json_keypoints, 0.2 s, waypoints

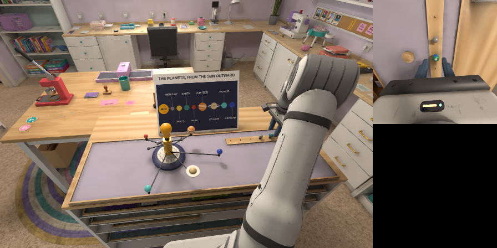R 552 -339 69, 0 0 -100, 100 5 0, 35. Base. Camera 7 140 658, 73 -8 -67, -11 -99 0
{"arm": {"points": [552.2, -338.3, 188.6, 524.7, -340.1, 68.6, 580.1, -337.2, 68.7]}, "base": [0.0, 0.0, 0.000]}

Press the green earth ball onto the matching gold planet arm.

{"arm": {"points": [553.1, -339.4, 181.5, 527.7, -341.1, 61.4, 579.1, -338.4, 61.5]}}
